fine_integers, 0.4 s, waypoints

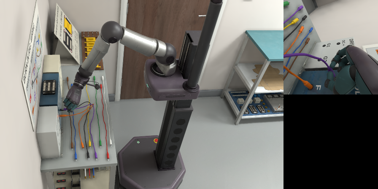R 588 102 131, 59 16 -79, -3 98 18, 2, tips 17 34 106, 19 57 108, 7 45 63, -10 43 57, -22 42 51. Base. Camera 494 1208 1295, -20 -70 -68, -98 17 11
58801,10196,13084,395,25004,2335,184,1714,3430,10631,1880,5694,10781,656,4534,6327,-993,4323,5655,-2156,4153,5126,0,0,0

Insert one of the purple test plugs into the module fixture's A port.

59512,10127,13004,645,25191,2275,0,1783,3836,10428,1947,5295,10567,660,4451,6293,-1002,4331,5679,-2113,4152,5131,8,2,0
